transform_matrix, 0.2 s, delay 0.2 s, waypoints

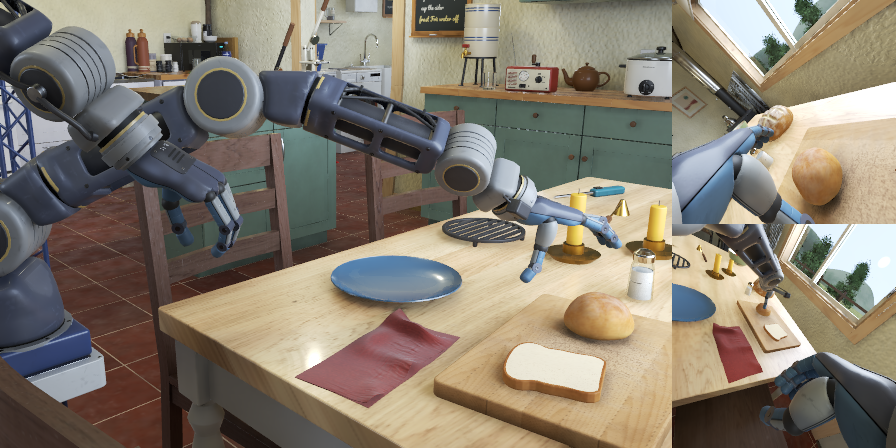R 545 247 213, -16 22 -96, 81 59 1, 28, tips 12 19 104, 18 60 106, 3 59 105, -10 60 102. L 751 697 118, 26 14 -95, -42 -87 -25, 81, tips 13 31 89, 17 -110 90, 4 -111 90, -11 -111 88. Camera 1144 -126 423, -70 66 -27, 69 72 0
right matrix: -0.569 0.807 -0.156 0.545 0.776 0.590 0.222 0.247 0.271 0.006 -0.962 0.213; gripper: 0.028; thumb: 0.012 0.019 0.104; index: 0.018 0.060 0.106; middle: 0.003 0.059 0.105; ring: -0.010 0.060 0.102
left matrix: 0.867 -0.424 0.262 0.751 -0.469 -0.872 0.143 0.697 0.168 -0.247 -0.954 0.118; gripper: 0.081; thumb: 0.013 0.031 0.089; index: 0.017 -0.110 0.090; middle: 0.004 -0.111 0.090; ring: -0.011 -0.111 0.088

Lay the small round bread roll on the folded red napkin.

right matrix: -0.555 0.812 -0.182 0.522 0.773 0.584 0.249 0.218 0.308 -0.002 -0.951 0.242; gripper: 0.034; thumb: 0.012 0.015 0.105; index: 0.018 0.064 0.106; middle: 0.003 0.063 0.105; ring: -0.010 0.064 0.102
left matrix: 0.863 -0.429 0.266 0.762 -0.477 -0.867 0.146 0.708 0.168 -0.253 -0.953 0.117; thumb: 0.012 0.032 0.089; middle: 0.004 -0.111 0.091
